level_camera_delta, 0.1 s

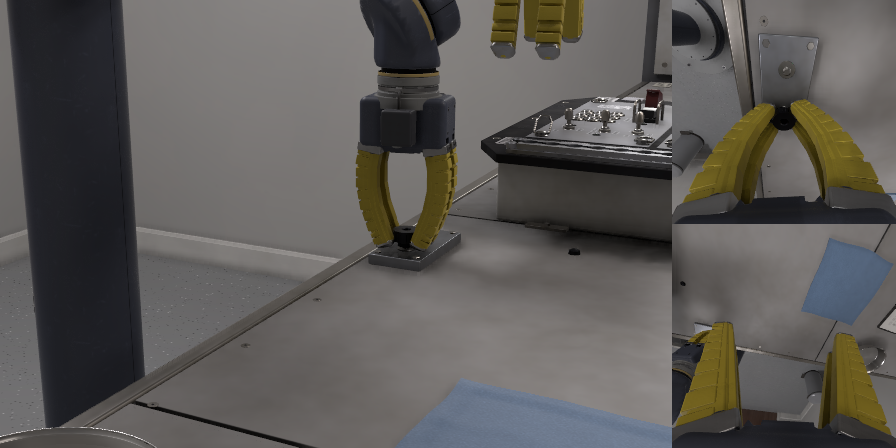R 152 73 735, 0 100 0, -33 0 -94, 110. L 73 300 997, 0 100 -3, 95 -1 -32, 18. Camera 1103, 0 27 96, 100 0 0

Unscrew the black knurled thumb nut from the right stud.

R500500500 L500500501500552498499
